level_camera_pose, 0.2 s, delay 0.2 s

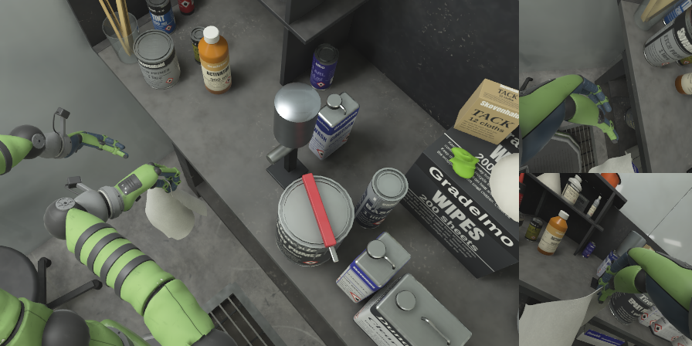R -204 982 379, 38 90 22, 69 -43 58, 0, tips 13 35 146, 24 45 145, 6 46 144. L -366 1118 530, 83 55 -5, 41 -68 -61, 41, tips 15 -13 146, 23 -69 144, 6 -68 144. Camera 1182, 0 92 39, 100 0 0
R449746345538590522569457558000t500500500i500500500m500500500 L408779382583555495541432439041t500500500i500500500m500500500

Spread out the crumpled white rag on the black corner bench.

R449743345538590522569457558000t502515498i496488494m500495497 L408783384588542477501452412041
